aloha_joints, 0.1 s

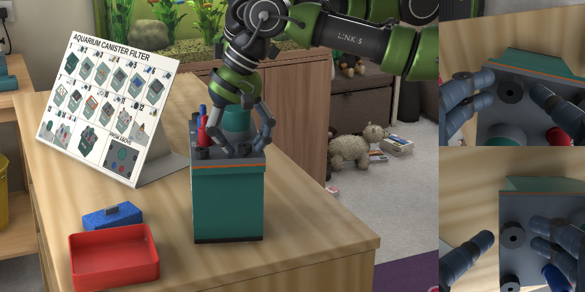R joints -17 24 77 -33 -99 -89, 636 -104 211, 3 14 -99, -19 97 14, 34, tips 0 -26 145, 12 25 147, -12 25 146. L joints -17 19 85 -12 -72 -153, 627 72 209, -13 -7 -99, 98 14 -14, 34, tips 0 26 145, 12 -25 146, -12 -25 146. Torso joints 845. Base. Camera 666 1128 672, 0 -92 -40, -100 0 -2
[-0.290, 0.333, 1.477, -0.205, -1.262, -2.675, 0.27, 0.000, 0.026, 0.145, 0.012, -0.025, 0.146, -0.012, -0.025, 0.146, -0.293, 0.424, 1.348, -0.578, -1.732, -1.553, 0.27, 0.000, -0.026, 0.145, 0.012, 0.025, 0.147, -0.012, 0.025, 0.146, 0.845, 0.000, 0.000, 0.000]

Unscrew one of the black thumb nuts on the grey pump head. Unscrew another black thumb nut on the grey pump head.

[-0.270, 0.327, 1.486, -0.065, -1.218, -2.930, 0.27, 0.000, 0.026, 0.145, 0.012, -0.025, 0.146, -0.012, -0.025, 0.146, -0.298, 0.452, 1.308, -0.586, -1.847, -1.348, 0.26, 0.000, -0.025, 0.144, 0.012, 0.025, 0.146, -0.012, 0.025, 0.146, 0.845, 0.000, 0.000, 0.000]
